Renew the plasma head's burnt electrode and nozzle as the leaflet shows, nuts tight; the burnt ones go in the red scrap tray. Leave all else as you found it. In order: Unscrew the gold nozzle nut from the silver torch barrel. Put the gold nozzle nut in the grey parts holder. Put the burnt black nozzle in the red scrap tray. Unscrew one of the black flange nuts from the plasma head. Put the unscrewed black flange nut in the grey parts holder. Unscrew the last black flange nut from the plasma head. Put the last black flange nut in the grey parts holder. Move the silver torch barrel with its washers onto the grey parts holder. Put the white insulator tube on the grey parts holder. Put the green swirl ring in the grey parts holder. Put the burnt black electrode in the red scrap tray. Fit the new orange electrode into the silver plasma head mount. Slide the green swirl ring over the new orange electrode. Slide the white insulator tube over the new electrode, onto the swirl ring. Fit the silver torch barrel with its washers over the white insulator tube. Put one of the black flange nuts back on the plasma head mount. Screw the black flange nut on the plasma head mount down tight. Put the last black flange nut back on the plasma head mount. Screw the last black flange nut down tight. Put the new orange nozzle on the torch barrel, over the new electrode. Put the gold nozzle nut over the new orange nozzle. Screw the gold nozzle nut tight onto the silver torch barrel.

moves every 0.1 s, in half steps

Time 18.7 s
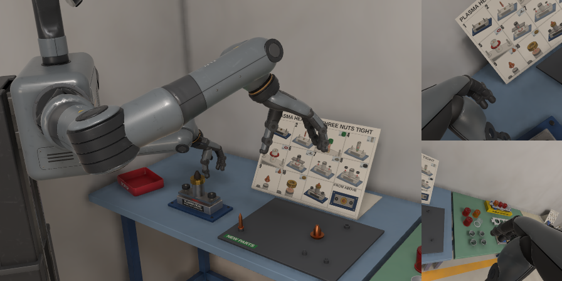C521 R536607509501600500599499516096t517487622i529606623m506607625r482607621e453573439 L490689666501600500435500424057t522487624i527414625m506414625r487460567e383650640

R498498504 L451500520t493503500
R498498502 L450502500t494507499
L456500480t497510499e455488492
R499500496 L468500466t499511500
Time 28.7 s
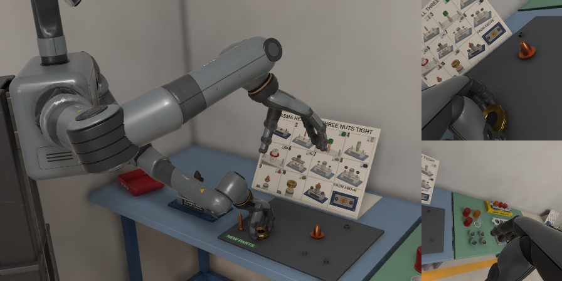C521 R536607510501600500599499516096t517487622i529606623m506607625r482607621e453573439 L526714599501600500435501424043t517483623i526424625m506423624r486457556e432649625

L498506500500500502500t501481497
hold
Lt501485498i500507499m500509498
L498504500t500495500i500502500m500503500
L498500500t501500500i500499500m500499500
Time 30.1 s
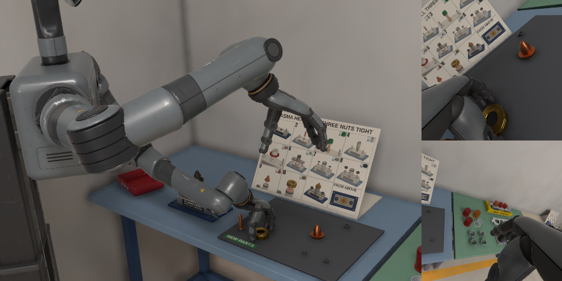C521 R536607509501600500599499516096t517487622i529606623m506607625r482607621e453573439 L526714599500600500435500424064t517493624i527413625m506411624r487459563e432650625

Li500501500m500499500r500501503
L500496500m500501500
L500476500r500500501
L500454502m500503500
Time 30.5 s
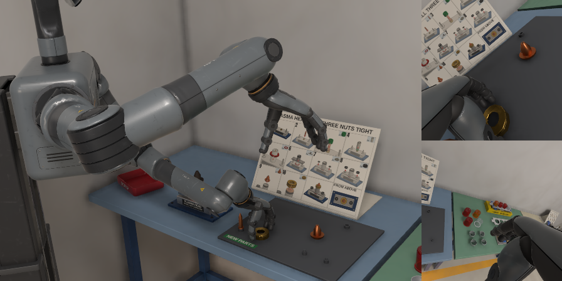C521 R536607510501600500599499516096t517487622i529606623m506607625r482607621e453573439 L526712599500600500435500424064t517493624i527414625m506411624r487460566e432650625

L500432500m500503500
L498420502
L486418516e493496527
L472424533e481498540
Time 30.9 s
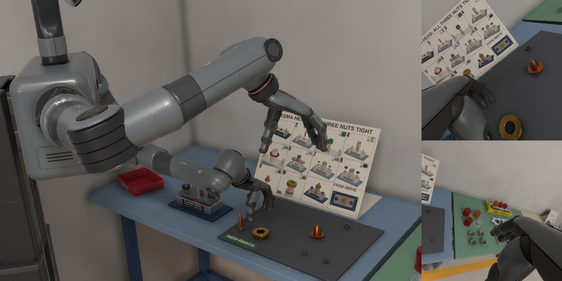C521 R536607509501600501599499516096t517487622i529606623m506607625r482607621e453573439 L524695600500600500435500424063t517493624i527414625m506414624r487460567e430649629

L458434549
L444446563
L436458573
L436466577
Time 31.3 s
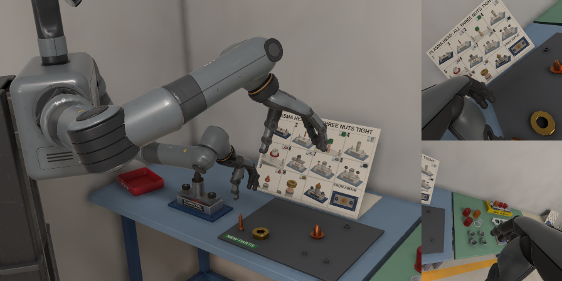C521 R536607510501600501599499516096t517487622i529606623m506607625r482607621e453573439 L513683613500600500435500424063t517493624i527414625m506414624r487460567e419650640

L434472576e427488555
L434478576e425482555
L434482578e419478550
L432484578e414474544
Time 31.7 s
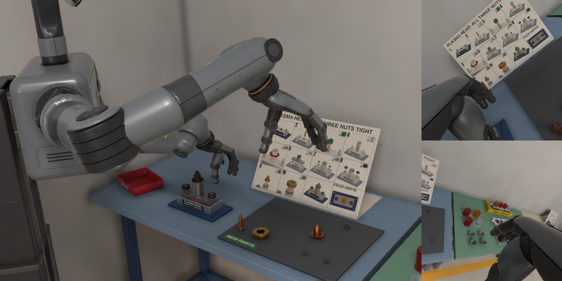C521 R536607510501600501599499516096t517487622i529606623m506607625r482607621e453573439 L499677630500600500435500424063t517493624i527414625m506414624r487460567e402646652

L432488578e412466539
L434494578
L434500576
L439506569
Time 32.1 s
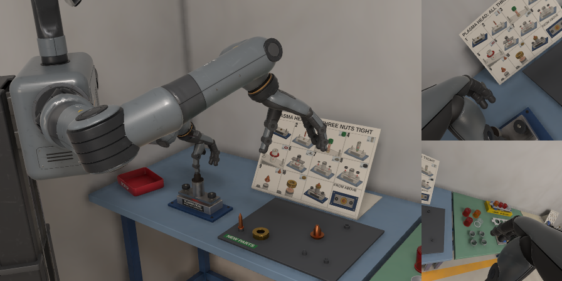C521 R536607510501600501599499516096t517487622i529606623m506607625r482607621e453573439 L484676648500600500435500424063t517493624i527414625m506414624r487460567e382638659

L460516547
L479520526
L493514509
hold
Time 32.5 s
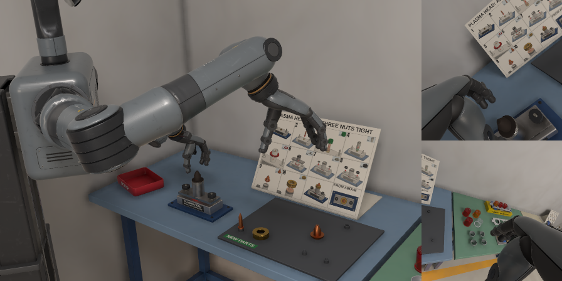C521 R536607510501600500599499516096t517487622i529606623m506607625r482607621e453573439 L477679654500600500435500424063t517493624i527414625m506414624r487460567e373633660

L500502500
hold
L498502500t500497500i500502500m500503500
L500510500t500491500i499508500m500508500
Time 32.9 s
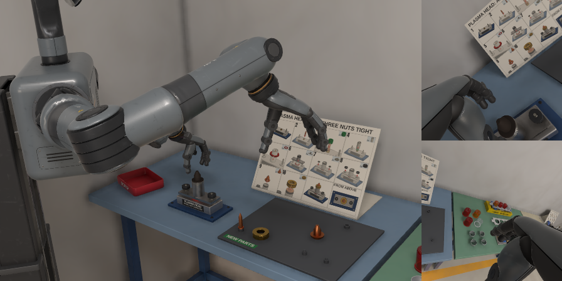C521 R536607510501600500599499516096t517487622i529606623m506607625r482607621e453573439 L477679654500600500435500424062t517492624i527414625m506414624r487460567e373634659

L502520500t500499500i500503500m500505500
L502528500t500488499i500506499m500505499r500500499e500500500
L500532500t500499500i500502500m500502500r500500501
L500530500t500496500i500505500m500505500r500500501
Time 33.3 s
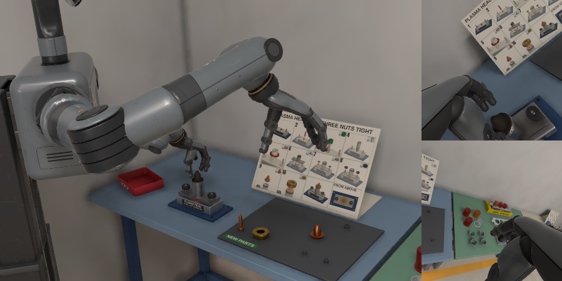C521 R536607510501600500599499516096t517487622i529606623m506607625r482607621e453573439 L478685655500600500435500424046t517483623i526421624m506421624r487460566e373634659

L498524500t500498500i500505500r500500501
L498512500t501486498i499507499m500506499r500500499
Lt503468491i499515497m500514496r500500497
L500500500t500499500i500501500m500501500r500500499
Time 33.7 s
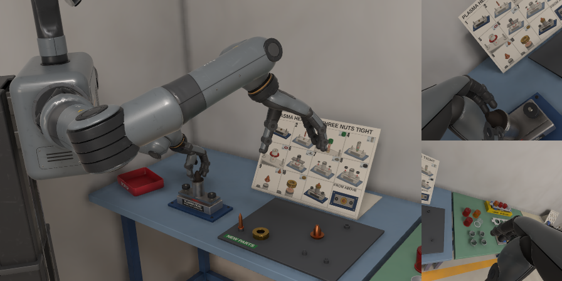C521 R536607510501600500599499516096t517487622i529606623m506607625r482607621e453573439 L477688655500600500435500424025t518470621i526430624m506429623r487460566e373635658

Lt499511502i500496501m500496501r500500501
Lt499517503i501492501
Lt499501502i500502501m500503501
Lt500495500m500504500
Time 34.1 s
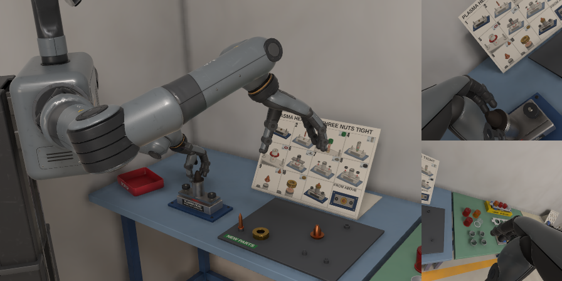C521 R536607510501600500599499516096t517487622i529606623m506607625r482607621e453573439 L478688655500600500435500424038t517481624i526426625m506427624r487460567e373635658

Lt500493500m500504500
Lt500493500i499506500m500505501
Li499506500m500504501
Lt500496500i499506500m500505500
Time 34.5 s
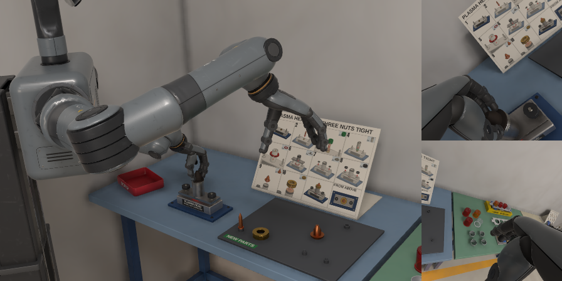C521 R536607509501600500599499516096t517487622i529606623m506607625r482607621e453573439 L477688655500600500435500424022t517472624i525434625m506433625r487460567e373635658

Lt500495500i499507500m500506500
Lt500499500i500502500m500506500
Li500501499m500506500
Lt501493498i500505498m500502498r500500499
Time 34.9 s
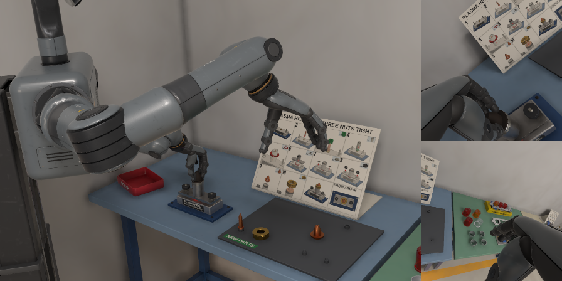C521 R536607510501600500599499516096t517487622i529606623m506607625r482607621e453573439 L478688655500600500435500424019t517472624i525436625m506438626r487460567e373635658

Lt501487497i499508498m500503498r500500497
Lt501485496i499508498m500503497
Lt501487496m500504498r500500497
Lm500505498r500500497
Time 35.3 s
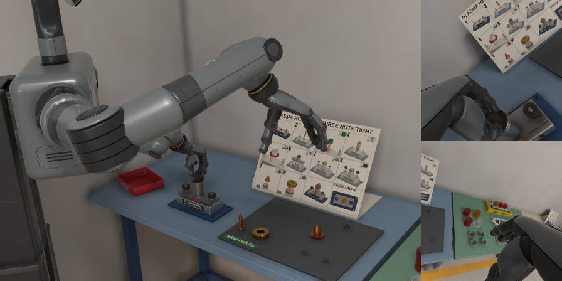C521 R536607510501600500599499516096t517487622i529606623m506607625r482607621e453573439 L477688655500600500435500424016t516470624i525437625m506437624r487460564e373635658

Lr500500497
Lt502487497i499508498r500500497
Lr500500497
Lt502486496
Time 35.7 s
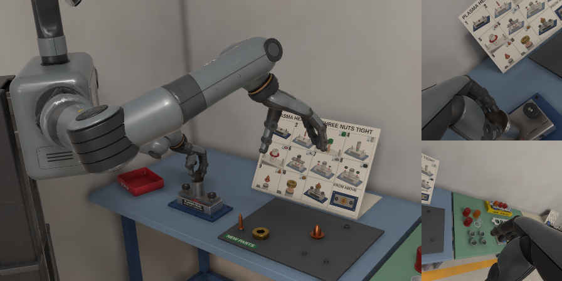C521 R536607510501600500599499516096t517487622i529606623m506607625r482607621e453573439 L478688655500600500435500424016t516470624i525438625m506438625r487459560e373635658

L502500500r500499497e493520475
Lt502485496m500506498e488538450
Li499509498e489540440
L500498500t503484495i499509497m500506497r500499499e492536438
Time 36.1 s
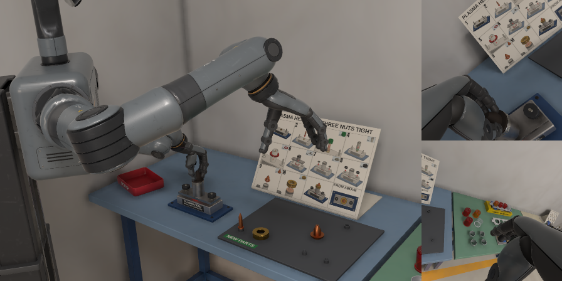C521 R536607510501600500599499516096t517487622i529606623m506607625r482607621e453573439 L478688655500600500435500424016t516470624i525437625m506438625r487459557e371641649

Li499510497m500507497e494534439
Lr500499499e498524453
hold
Lt502483495
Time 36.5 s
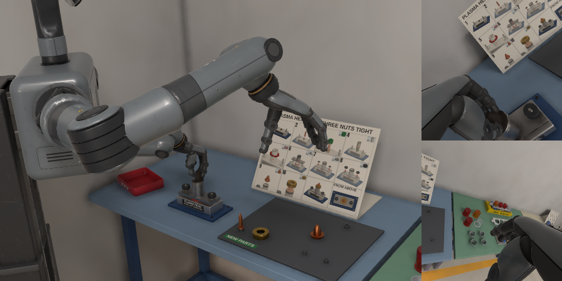C521 R536607509501600500599499516096t517487622i529606623m506607625r482607621e453573439 L477688654500600500435500424016t517470624i525437625m506438624r486457556e371646640

L500500500500500498500
hold
hold
L500488500
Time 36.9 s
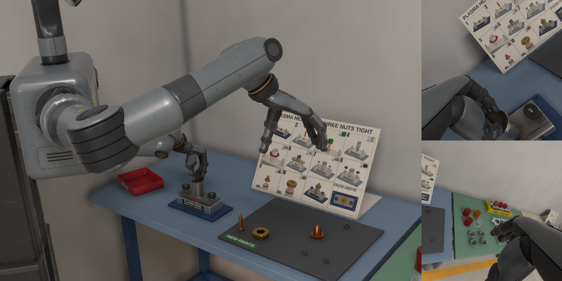C521 R536607510501600500599499516096t517487622i529606623m506607625r482607621e453573439 L478688654501600500435501424016t516470624i525437625m506438624r486457556e370645640

L496478503500496502500
L479472520498490502500
L461472537498484500500
L441480555500478500500
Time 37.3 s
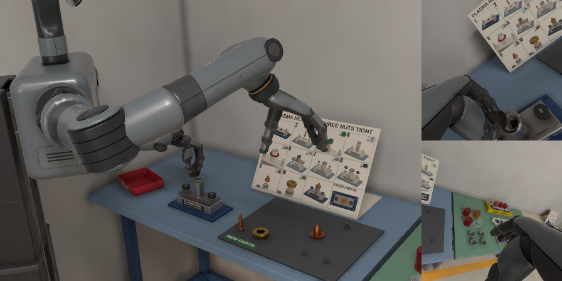C521 R536607510501600500599499516096t517487622i529606623m506607625r482607621e453573439 L473683659500600499440500420016t516470624i525437625m506438624r486457556e368644640

L429490568500476500500
L425498571500476500500
L425502571502474500500e451476486
L427504571502474500500e458476485
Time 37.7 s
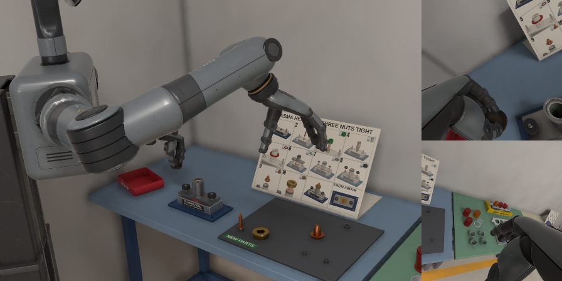C521 R536607510501600500599499516096t517487622i529606623m506607625r482607621e453573439 L457682674501600499457500410016t516470624i525438625m506438624r486457556e356639636

L427506571502474502500e464480481
L425510571500474502500e470482480
L425514571500474500500e474484483
L425518571502474500500e480488485
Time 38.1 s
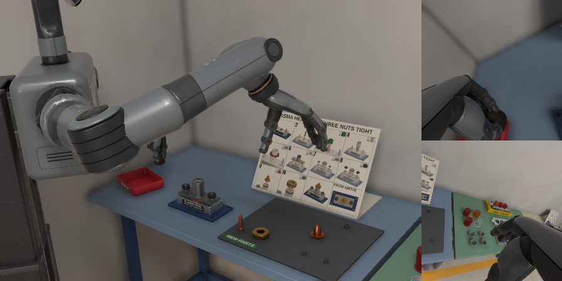C521 R536607510501600500599499516096t517487622i529606623m506607625r482607621e453573439 L440684690500600499475499403016t516470624i525438625m506438624r486457556e349635632

L427520569502474500500e486492486
L429524570502474500500e491496489
L429530570502474500500e497498494
L436540562500476500500
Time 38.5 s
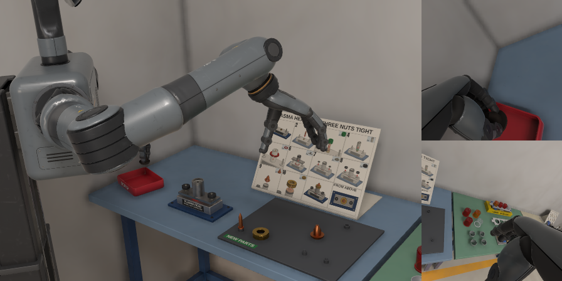C521 R536607510501600500599499516096t517487622i529606623m506607625r482607621e453573439 L424690705501600500495500400016t516470624i525438625m506438624r486457556e347634630

L445546554500478500500
L464546534502482502500
L484536514502488502500
L496518503
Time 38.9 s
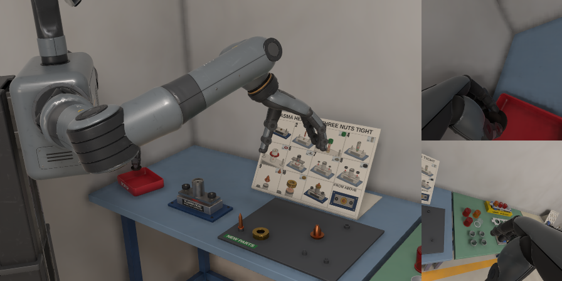C521 R536607510501600500599499516096t517487622i529606623m506607625r482607621e453573439 L415699713500600499508499400016t516470624i525438625m506438624r486457556e350637629

hold
L502500498
hold
L500500500
